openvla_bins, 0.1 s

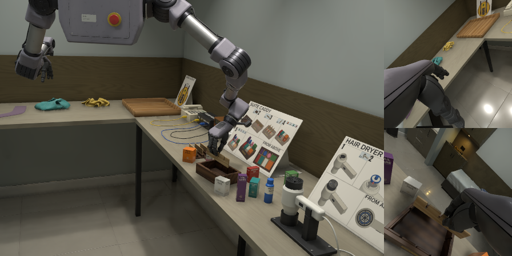R 111 108 1645, -13 95 27, -81 5 -58, 0, tips 15 42 124, 21 55 125, 5 55 125, -12 43 56, -28 40 51. L -787 -267 2020, -5 96 28, 4 28 -96, 96, tips 15 12 123, 26 -105 124, 5 -106 125, -16 -106 122, -40 -102 103. Base. Camera 668, 5 -96 -28

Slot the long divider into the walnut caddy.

128 132 129 128 128 128 1 128 128 128 128 128 128 128 128 128 128 128 128 128 128 128 128 128 128 128 128 128 255 128 128 128 128 128 128 128 128 128 128 128 128 128 128 128 128 128 128
